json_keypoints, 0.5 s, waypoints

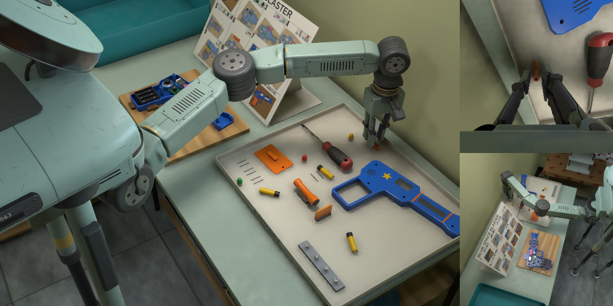R 868 -159 41, 0 0 -100, -92 38 0, 21. Base. Camera -41 -734 1004, 43 56 -71, 78 -62 -3
{"arm": {"points": [868.1, -159.0, 161.4, 887.1, -166.9, 41.4, 849.2, -151.1, 41.4]}, "base": [0.0, 0.0, 0.000]}

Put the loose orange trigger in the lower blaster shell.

{"arm": {"points": [868.0, -159.5, 149.4, 887.1, -166.8, 29.4, 849.1, -151.1, 29.4]}, "base": [-0.4, -0.1, 0.000]}
